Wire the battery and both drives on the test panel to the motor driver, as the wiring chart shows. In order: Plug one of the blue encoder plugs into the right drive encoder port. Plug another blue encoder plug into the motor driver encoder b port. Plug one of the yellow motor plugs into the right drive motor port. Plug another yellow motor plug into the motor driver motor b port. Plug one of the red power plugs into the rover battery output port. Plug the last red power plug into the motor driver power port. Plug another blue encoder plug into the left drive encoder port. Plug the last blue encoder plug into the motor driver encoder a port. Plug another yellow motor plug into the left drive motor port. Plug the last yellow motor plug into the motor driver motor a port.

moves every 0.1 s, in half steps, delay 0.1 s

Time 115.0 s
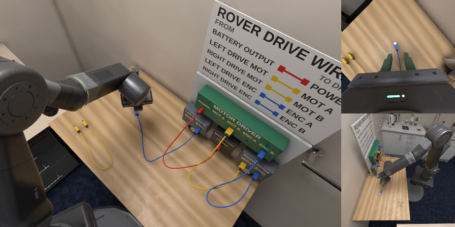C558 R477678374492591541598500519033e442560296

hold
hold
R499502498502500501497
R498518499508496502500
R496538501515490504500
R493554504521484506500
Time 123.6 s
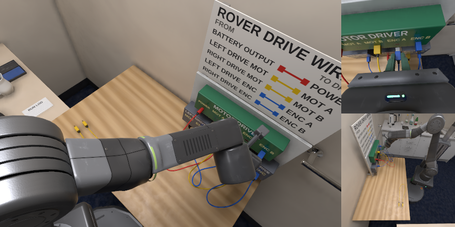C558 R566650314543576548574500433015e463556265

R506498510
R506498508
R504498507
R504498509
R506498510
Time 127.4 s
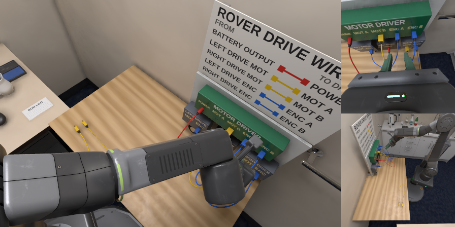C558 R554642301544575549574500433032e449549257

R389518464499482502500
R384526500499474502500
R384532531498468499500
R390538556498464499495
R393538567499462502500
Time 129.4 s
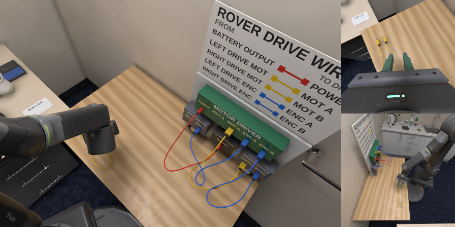C558 R442679347471577557589500545027e434551277

R408552558500470500500
R422558552500478500500
R444562541500486500500
R466554526
R481538516
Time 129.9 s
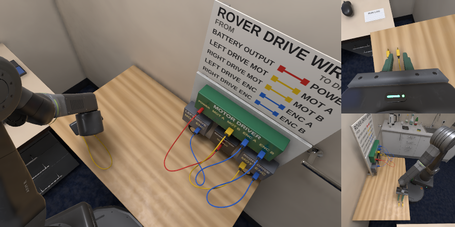C558 R419695362459577548576500565027e431563303

R492522508
hold
hold
hold
R499500498
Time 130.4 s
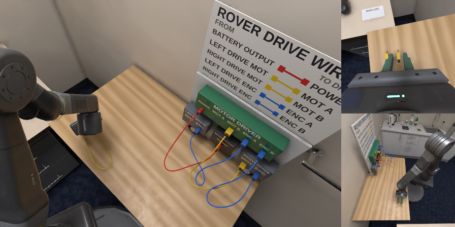C558 R418699364458577548576500565027e432565306

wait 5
R501498496
hold
hold
hold
R501512498497496497500
R500526500493492494500
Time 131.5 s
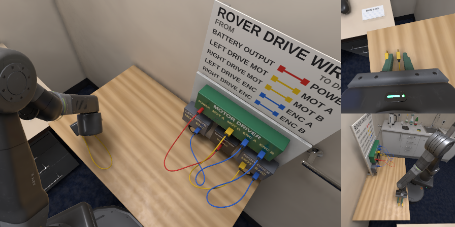C558 R418699364458577548576500565027e432565306

R495536505495494495500
R490534508497496497500
R493524504
R496512501
hold
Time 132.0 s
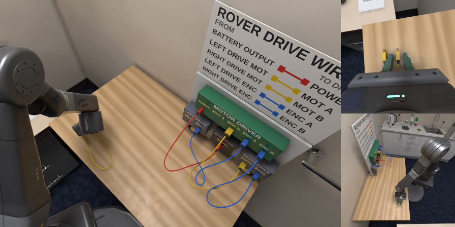C558 R417708365459580543572500569027e431570313

hold
R499498498500500500473
R499500498
hold
hold
hold
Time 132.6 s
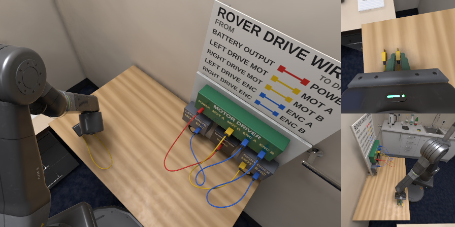C558 R417708365459580543572500569012e431571314

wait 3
R503486495
R508472492502502499500
R521452483505506495500
R539440477507510489500
R573442474512522472500
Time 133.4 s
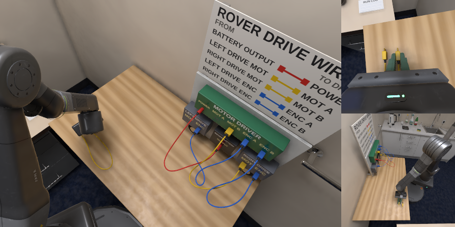C558 R419703364461580545574498567012e431566308

R605454472514534454500
R626470471513540443500
R636484472508542438500
R638490473505542435500
R638490471503542435500
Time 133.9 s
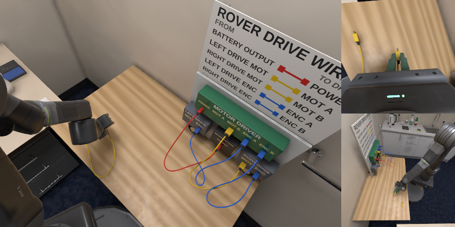C558 R451692356516579559580455539012e429557293

R637490466499542434500
R633486465497542433500
R630484464495542434500
R626482463495542434500
R621482466495544434500
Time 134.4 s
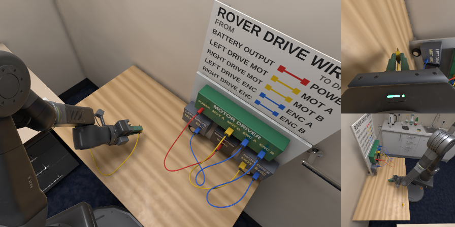C558 R484689349571556543555418516012e433564305

R616482469496544437500
R611482478499544442500
R602482490503542449500
R581488507507530465500
R558496522510516480500
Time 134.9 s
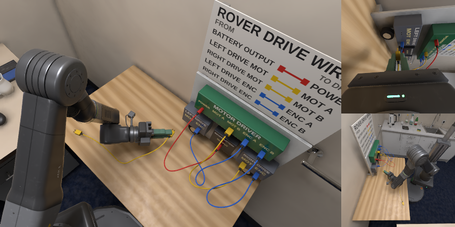C558 R515684343599509507509400505012e447586325

R537498522506506491500
R521498516
R508498508
hold
hold
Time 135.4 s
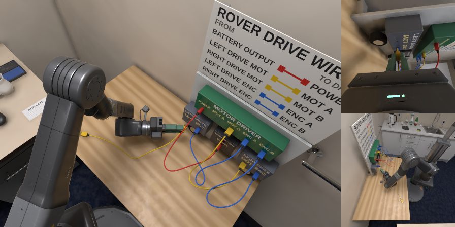C558 R525683348600500500500400500012e452592328

hold
hold
hold
hold
hold
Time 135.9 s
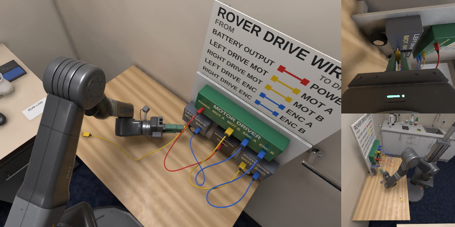C558 R525683348600500500500400500012e452592328

hold
hold
R500500500500502500500
R499498504500504500500
R500498506500506500500
R500498506500506500500
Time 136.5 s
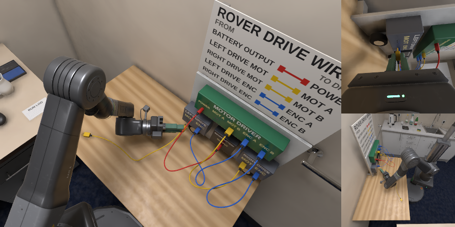C558 R525683349600500498500400500012e452592328

R500498506500506500500
R500498506500506500500
R502498507
R502498507500504500500
R503498505
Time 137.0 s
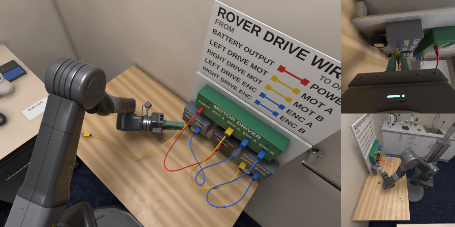C558 R526683351600500493500400500012e452593329

R503498505502502501500
R503498505500502500500
R505498505
R507498506
R507498506
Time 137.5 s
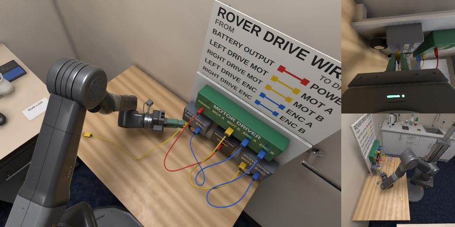C558 R527683354600500491500400500012e453595329

R507498506
R511498507
R512498507
R514498510
R515498512
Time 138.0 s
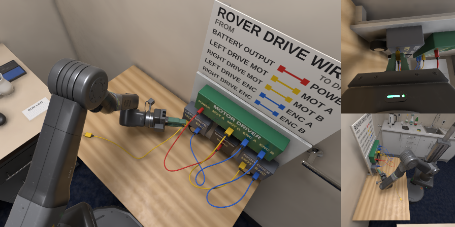C558 R528683355599500490500400501012e453595330

R517498513
R501500498500500500500
R501500498500498500500
hold
hold
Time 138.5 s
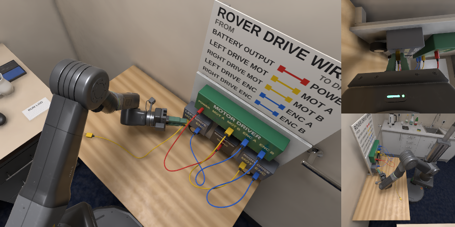C558 R528683355599500490500400501012e454596330

hold
R502498499
R503498497502498501500
R503498495
R500498494
hold
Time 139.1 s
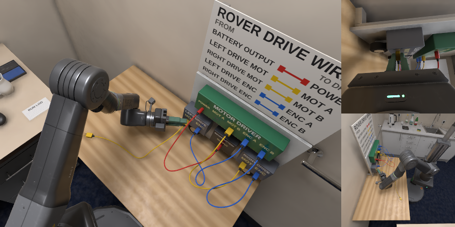C558 R529683355600500491500400500012e454595330

R500498494
hold
hold
R499498498500500500500
hold
hold
hold
R499498496500500500517
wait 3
